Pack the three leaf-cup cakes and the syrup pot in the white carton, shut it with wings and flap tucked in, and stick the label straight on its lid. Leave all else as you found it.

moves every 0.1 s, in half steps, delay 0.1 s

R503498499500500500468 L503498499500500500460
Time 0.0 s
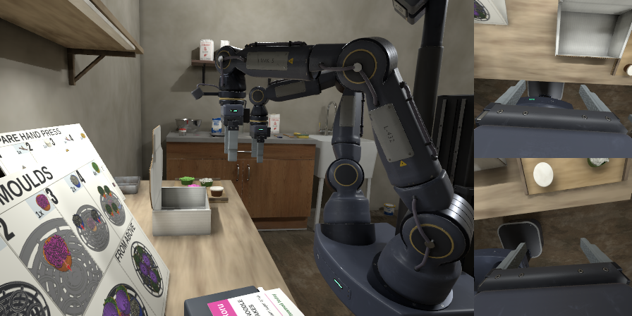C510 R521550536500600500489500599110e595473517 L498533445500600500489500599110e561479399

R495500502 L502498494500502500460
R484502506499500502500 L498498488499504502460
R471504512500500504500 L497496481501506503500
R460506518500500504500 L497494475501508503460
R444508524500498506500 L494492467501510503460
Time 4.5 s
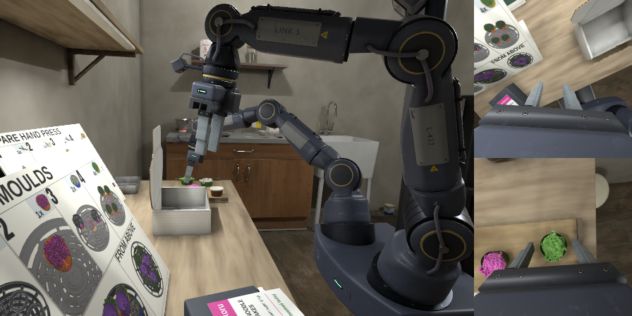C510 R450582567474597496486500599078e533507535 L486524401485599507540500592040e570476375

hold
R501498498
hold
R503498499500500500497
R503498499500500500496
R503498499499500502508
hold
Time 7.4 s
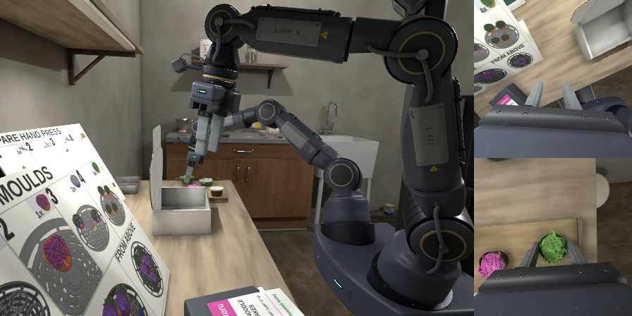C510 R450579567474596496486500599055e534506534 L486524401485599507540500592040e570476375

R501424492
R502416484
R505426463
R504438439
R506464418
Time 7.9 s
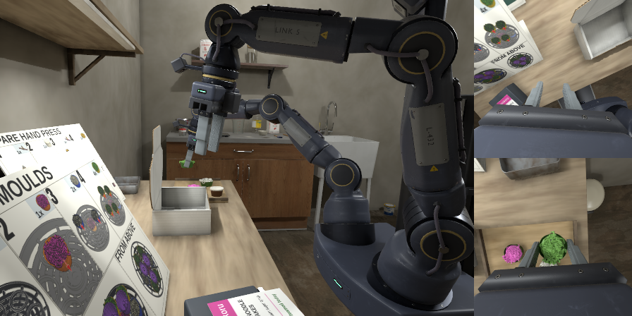C510 R450561562474596496486500599055e537499529 L486524401485599507540500592040e570476375

R507482410
R509492406
R509494406
R508496408
R508496408
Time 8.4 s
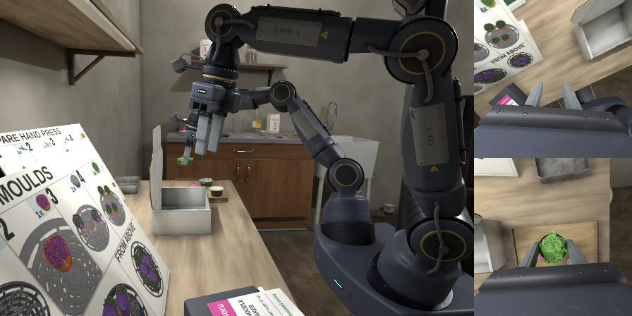C510 R452557539474596497486500599055e543489521 L486524401485599507540500592040e570476375

R506498407
R506498407
R507500410
R506498407
R505498409
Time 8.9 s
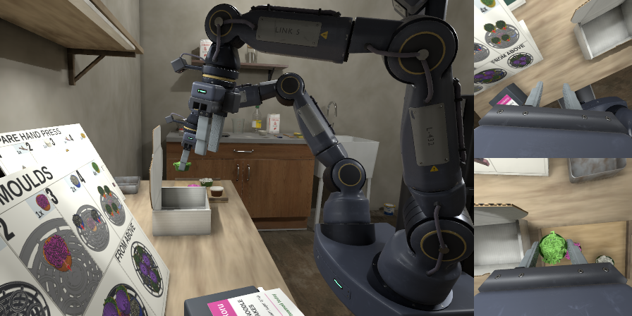C510 R453557516474596496486500599055e546484514 L486524401485599507540500592040e570476375

R504498406
R507498405
R510498404
R509498411
R507498410
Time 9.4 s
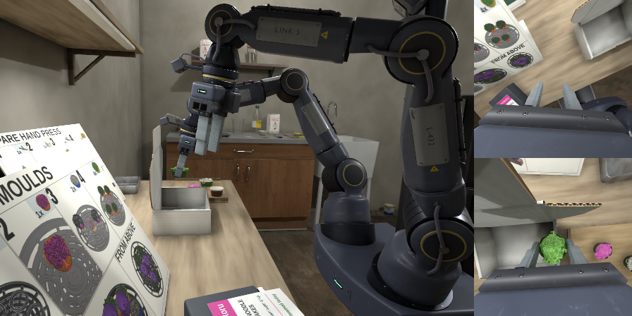C510 R455557492474597497486500599055e545482506 L486524401485599507540500592040e570476375

R507498410
R506498407
R508498408
R509502411
R506522418
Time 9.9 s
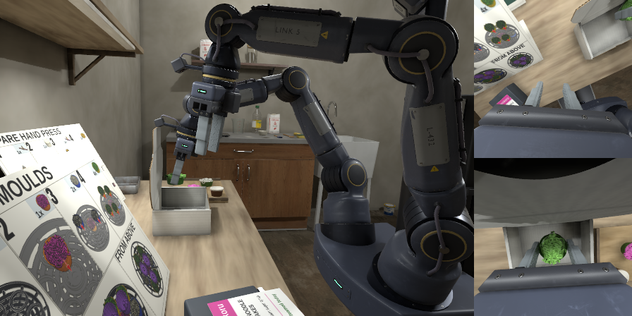C510 R456557468474597496486500599055e543482496 L486524401485599507540500592040e570476375

R502544434
R497558460
R496560483
R496556498
R500548500
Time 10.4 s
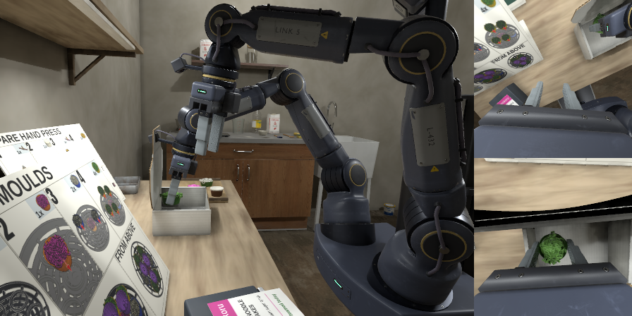C510 R456570456474597497486500599055e537486490 L486524401485599507540500592040e570476375

R500534500
R500524500
hold
hold
hold
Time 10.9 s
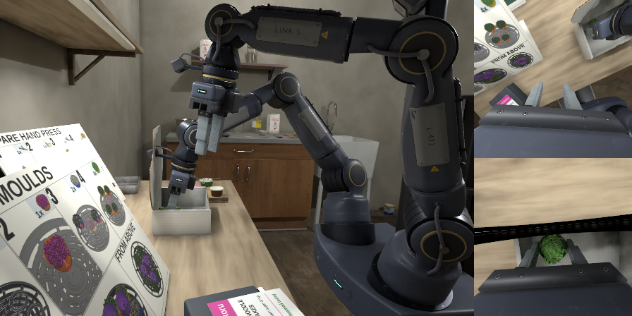C510 R456577456474597496486500599055e535488490 L486524401485599507540500592040e570476375

R503498499
R503500499
R503508499
R502518501
R500522500
R500522500
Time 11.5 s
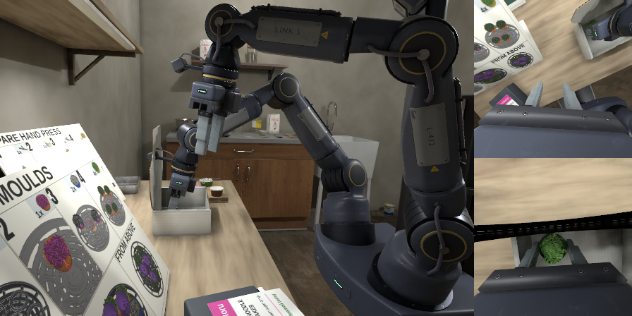C510 R455580456474596496486500599055e534489489 L486524401485599507540500592040e570476375

R503518499
R503514499
hold
hold
R502498501
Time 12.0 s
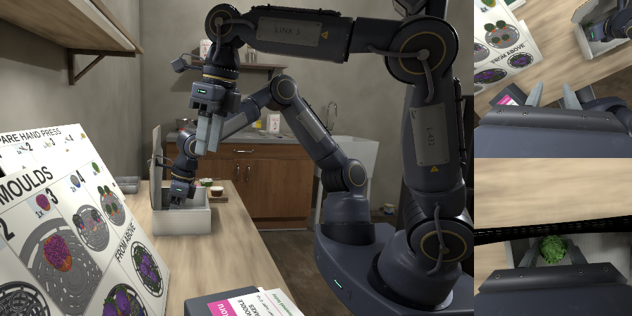C510 R456584456474597496486500599055e533490488 L486524401485599507540500592040e570476375

hold
hold
hold
R502498501
R501498503
hold
hold
hold
R503498499500500500509
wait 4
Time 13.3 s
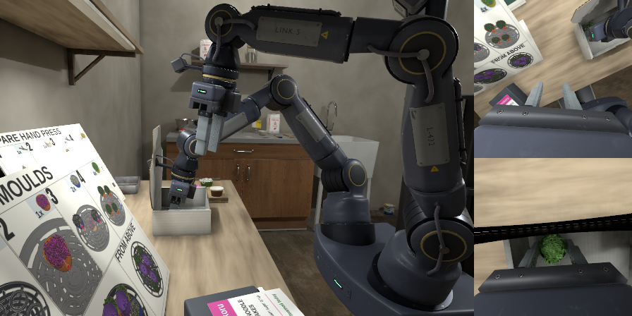C510 R456584456474597496486500599063e533490489 L486524401485599507540500592040e570476375

hold
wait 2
R502488501500500500505
R501476503
R504460502
R506450502
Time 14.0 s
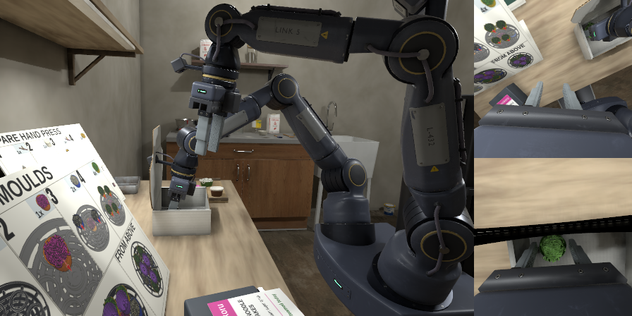C510 R456579456474597496486500599069e535488489 L486524401485599507540500592040e570476375

R508436501
R507426505
R509426519500502500500
R510436539500504500500
R508456560500508500500
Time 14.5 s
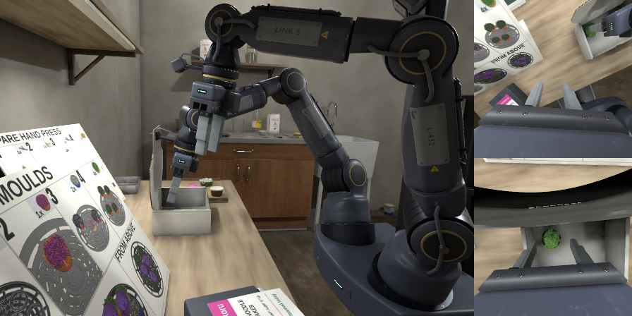C510 R457562460474596496487500599069e541483493 L486524401485599507540500592040e570476375

R506478574500510500500
R506494580500510500500
R506498585500510500500
R507498583500510500500
R507498583500510500500
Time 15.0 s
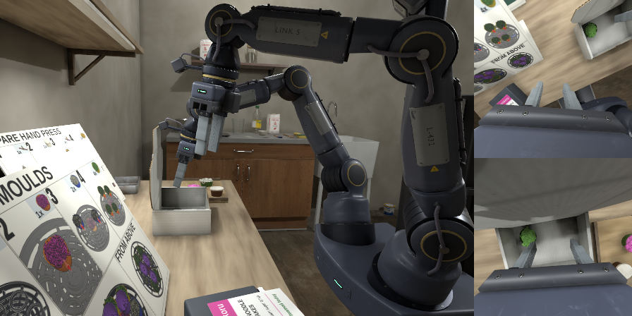C510 R458559481474596499496500600069e546481502 L486524401485599507540500592040e570476375

R507500583500512500500
R507502583500510500500
R506500580502510501500
R504496584502510501500
R505496582500510500500
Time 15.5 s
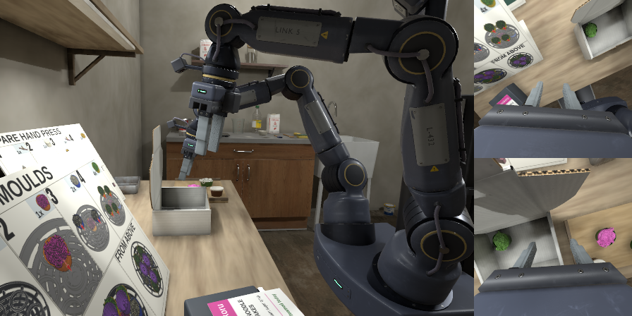C510 R459560502474596501505500600069e550481509 L486524401485599507540500592040e570476375

R505498582500512500500
R508498579500512500500
R511496578500510500500
R510498580500510500500
R507506577502510501500
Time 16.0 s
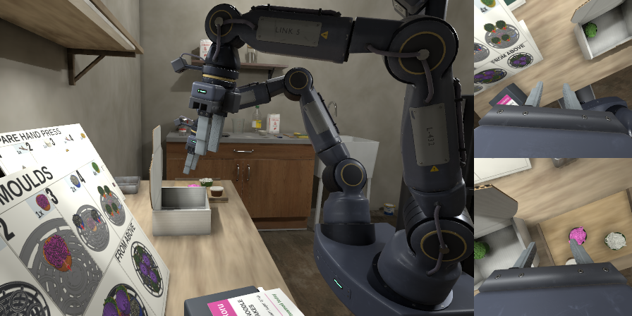C510 R461559523474596503515501599069e551481514 L486524401485599507540500592040e570476375

R506524568502508501500
R505542561500508500500
R504556543500506500500
R502558520
R504556506
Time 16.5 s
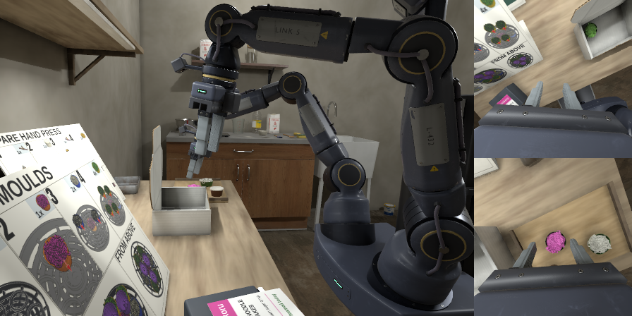C510 R461570536474596505520500598069e548485518 L486524401485599507540500592040e570476375

R504550502
R503540499
R503532499
R503524499
R502516501
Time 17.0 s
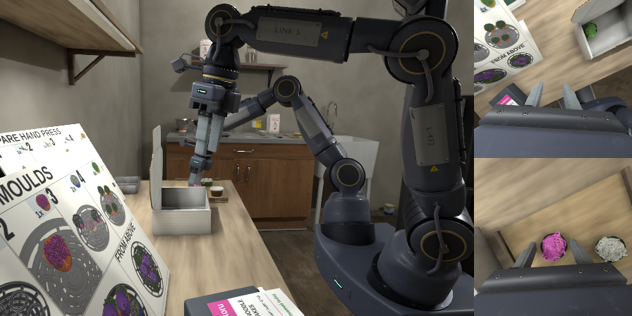C510 R461581537474596505520500598069e544487519 L486524401485599507540500592040e570476375

R502508501
R501502498
hold
hold
R502496501500500500497
R502496501500500500496
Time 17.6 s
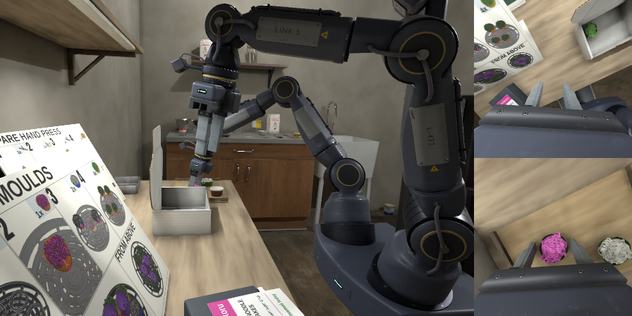C510 R461583537474596505520500598069e544488519 L486524401485599507540500592040e570476375

R503498499500500500508
R503498499500500500497
hold
hold
R501498498
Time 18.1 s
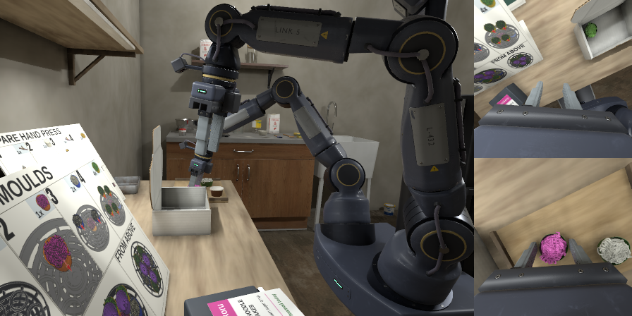C510 R461582537474597505520500598067e544488519 L486524401485599507540500592040e570476375

R501498498500500500497
hold
R503498499500500500497
hold
R503498499500500500497
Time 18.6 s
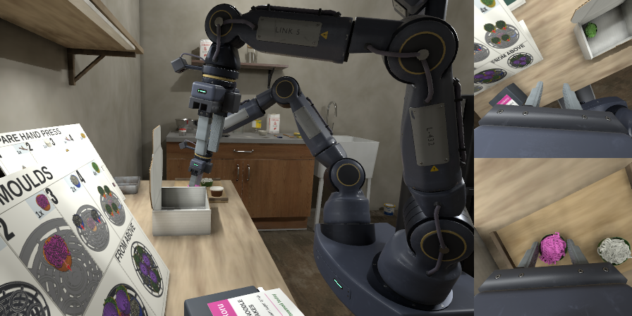C510 R461582537474597505520500598056e544488519 L486524401485599507540500592040e570476375

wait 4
R502488501
R502474501
R501458498
R502444496
R500428494
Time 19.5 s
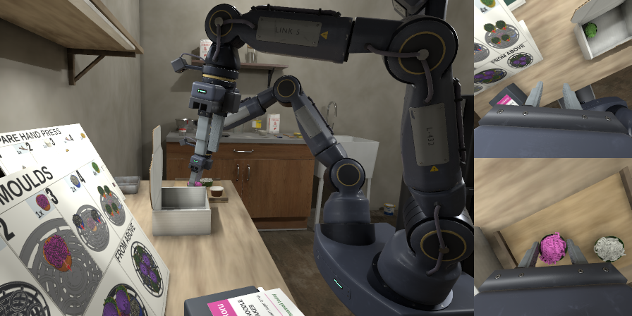C510 R461577537475597505520500598056e546486518 L486524401485599507540500592040e570476375

R500418489
R497424471500496500500
R497438451500490500500
R494462430500488500500
R493482417500486500500
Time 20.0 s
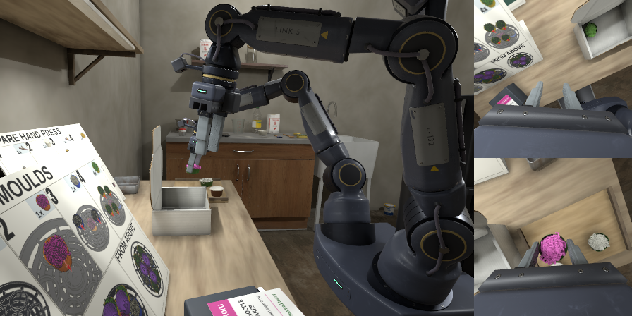C510 R461559530474597504516500599056e551482515 L486524401485599507540500592040e570476375

R489494411500486500500
R489498413500486500500
R489498417500486500500
R488498415500484500500
R490498414499484502500
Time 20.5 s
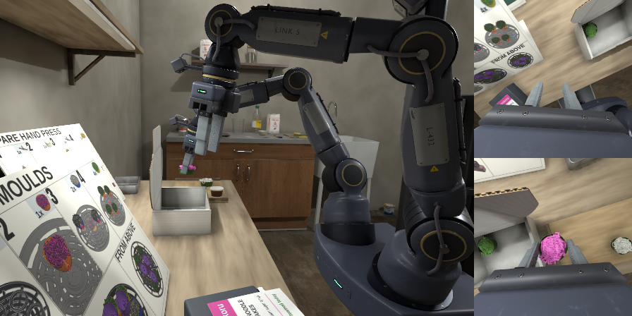C510 R458558507474597501503500600056e548482510 L486524401485599507540500592040e570476375

R493498417499486502500
R493498417500486500500
R492502416500486500500
R489516417500486500500
R491530429500488500500
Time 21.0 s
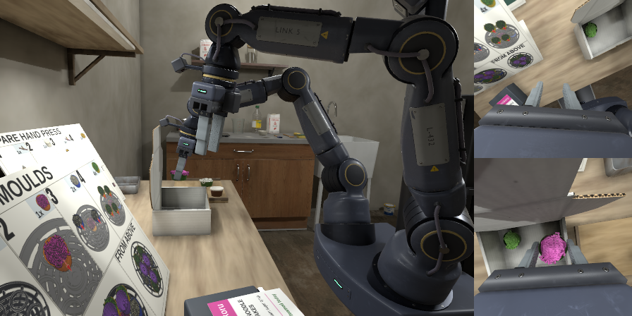C510 R455559486474596498490500600056e544483503 L486524401485599507540500592040e570476375

R492548451500492500500
R496560474
R497562492499498502500
R497556497
R498548499
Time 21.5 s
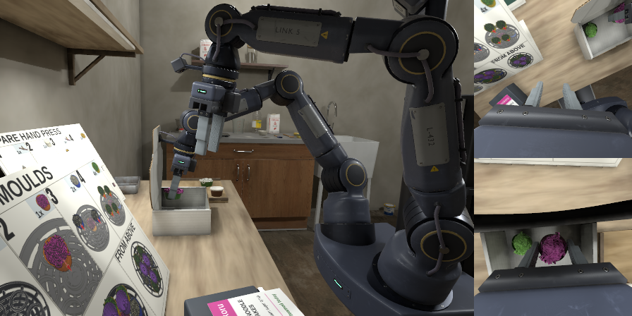C510 R453572477474596496485500599056e538486500 L486524401485599507540500592040e570476375

R499542497
R500536500
R500526500
R502520501
R502514501
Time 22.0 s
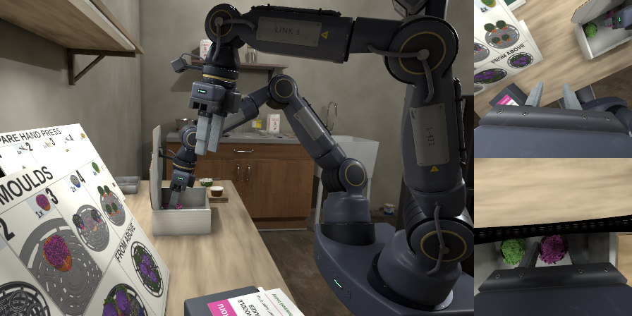C510 R452582476474596496485500599056e534489499 L486524401485599507540500592040e570476375

R502506501
hold
hold
R502498501500500500513
hold
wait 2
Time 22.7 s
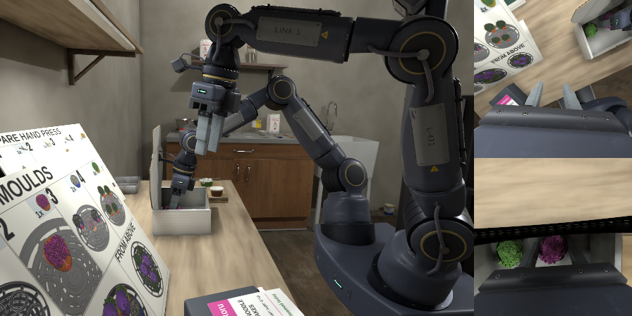C510 R452584477474596496485500599056e534489499 L486524401485599507540500592040e570476375

hold
hold
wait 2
R503488499
R504474500
R506458500
